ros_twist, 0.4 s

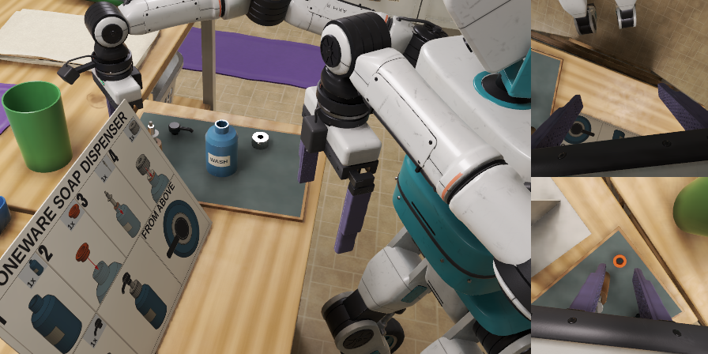R 610 -358 90, 0 0 -100, 26 -97 0, 46. L 370 51 253, 0 0 -100, 0 100 0, 128. Base. Camera 645 520 810, -26 -68 -69, -95 31 6

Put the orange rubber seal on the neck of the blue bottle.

right_twist: {linear: {x: 0.001, y: 0.001, z: -0.056}, angular: {x: 0.00, y: 0.02, z: 0.07}}
right_gripper: {position: 0.046}
left_twist: {linear: {x: 0.000, y: 0.000, z: 0.000}, angular: {x: 0.00, y: 0.00, z: 0.00}}
left_gripper: {position: 0.128}
cmd_vel: {linear: {x: 0.000, y: 0.000}, angular: {z: 0.000}}
